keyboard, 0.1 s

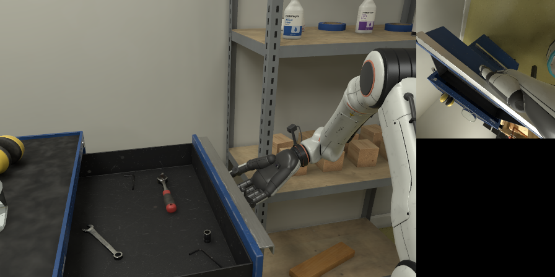R 50 463 880, -92 -32 -24, -32 95 -3, 0, tips 92 135 113, 33 114 149, 6 119 158, -19 111 150, -45 97 129. Camera 606, 0 40 92, 100 0 0

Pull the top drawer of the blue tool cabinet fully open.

> d1 w1 index -1 0 -1
